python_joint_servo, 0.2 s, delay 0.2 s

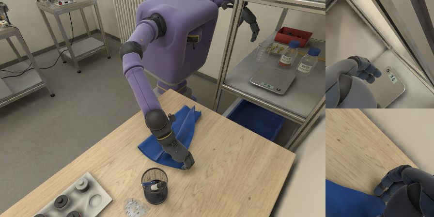R joints -66 118 34 52 147 -32 -38, 563 -630 916, -1 -1 -100, 100 0 -1, 38, tips 16 13 106, 26 66 106, 7 66 106. L joints 120 6 -83 94 77 -96 87, 468 -46 1176, 0 0 -100, -100 0 0, 83, tips 17 11 104, 26 -92 107, 7 -92 107. Torso joints 327. Camera 771 -931 1553, -49 52 -70, 74 67 -3
right.servo_j([-1.159, 2.057, 0.601, 0.911, 2.563, -0.563, -0.665])
right.gripper.move(0.038)
right.move_thumb(0.016, 0.013, 0.106)
right.move_index(0.026, 0.066, 0.106)
right.move_middle(0.007, 0.066, 0.106)
left.servo_j([2.100, 0.100, -1.452, 1.648, 1.348, -1.682, 1.523])
left.gripper.move(0.083)
left.move_thumb(0.017, 0.011, 0.104)
left.move_index(0.026, -0.092, 0.107)
left.move_middle(0.007, -0.092, 0.107)
torso.move(0.327)

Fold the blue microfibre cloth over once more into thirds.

right.servo_j([-1.172, 2.060, 0.600, 0.905, 2.583, -0.560, -0.683])
right.gripper.move(0.030)
right.move_thumb(0.017, 0.020, 0.106)
right.move_index(0.026, 0.061, 0.106)
right.move_middle(0.007, 0.061, 0.106)
left.servo_j([2.100, 0.096, -1.452, 1.641, 1.348, -1.682, 1.520])
